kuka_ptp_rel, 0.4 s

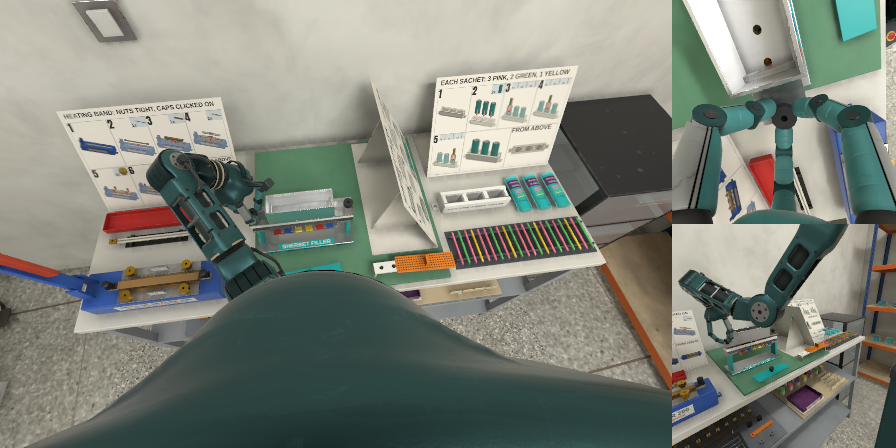R joints -32 30 85 -48 -106 -122, 501 155 164, -5 -16 -99, -69 72 -8, 19, tips 0 -18 150, 15 9 151, -16 9 151. Torso joints 748. Base. Head -7 62. Camera 94 -8 824, 47 -6 -88, -12 -99 0

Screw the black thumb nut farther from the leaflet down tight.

PTP_REL {A1 0.27, A2 -7.10, A3 12.62, A4 8.83, A5 12.35, A6 -20.76}
GRIP(24.4)
SET_thumb({thumb_x 0.0, thumb_y -7.9, thumb_z 1.9})
SET_index({index_x 9.1, index_y 4.7, index_z 3.5})
SET_middle({middle_x -9.3, middle_y 4.7, middle_z 3.2})
